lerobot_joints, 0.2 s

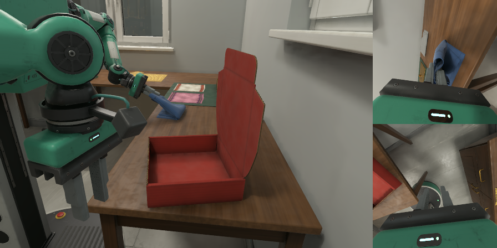R joints 68 87 -76 123 -95 84 -124, 419 -449 170, 0 0 -100, -34 -94 0, 30. L joints 20 88 -78 139 -42 -53 23, 407 358 101, 90 -9 -43, -43 4 -90, 7. Torso joints 650. Base. Camera 554 -713 404, 0 92 -39, 100 1 2
{"right_j1.pos": 68.3, "right_j2.pos": 87.4, "right_j3.pos": -76.3, "right_j4.pos": 123.2, "right_j5.pos": -95.3, "right_j6.pos": 83.5, "right_j7.pos": -124.1, "right_grip.pos": 28, "left_j1.pos": 20.4, "left_j2.pos": 88.4, "left_j3.pos": -78.3, "left_j4.pos": 139.1, "left_j5.pos": -41.8, "left_j6.pos": -52.9, "left_j7.pos": 22.6, "left_grip.pos": 6, "t1.pos": 650.2, "forward.pos": 0.0, "left.pos": 0.0, "turn_left.pos": 0.0}

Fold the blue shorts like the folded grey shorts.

{"right_j1.pos": 68.3, "right_j2.pos": 87.4, "right_j3.pos": -76.3, "right_j4.pos": 123.2, "right_j5.pos": -95.3, "right_j6.pos": 83.5, "right_j7.pos": -124.1, "right_grip.pos": 28, "left_j1.pos": 15.9, "left_j2.pos": 86.2, "left_j3.pos": -81.7, "left_j4.pos": 135.6, "left_j5.pos": -57.2, "left_j6.pos": -57.8, "left_j7.pos": 31.2, "left_grip.pos": 7, "t1.pos": 650.2, "forward.pos": -0.1, "left.pos": -0.2, "turn_left.pos": 0.0}
